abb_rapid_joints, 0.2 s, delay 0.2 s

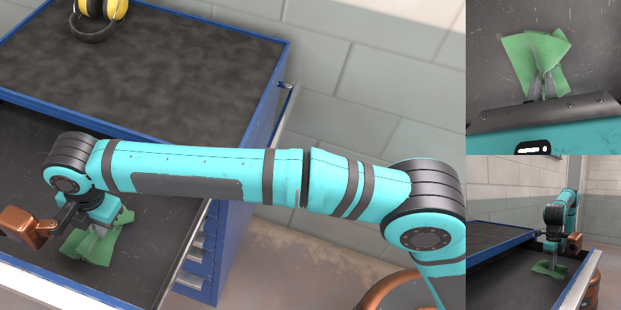R joints -12 29 69 0 81 -78, 928 177 872, 0 0 -100, -100 0 0, 7. Camera 578 506 1667, 16 -61 -78, -94 -34 7
MoveAbsJ [-11.6,29.5,68.8,-0.1,81.4,-78.2], vmax, fine, tool0;
g_MoveTo 7.3;

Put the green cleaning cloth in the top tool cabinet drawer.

MoveAbsJ [-11.6,29.6,68.8,-0.1,81.3,-78.2], vmax, fine, tool0;
g_MoveTo 7.0;
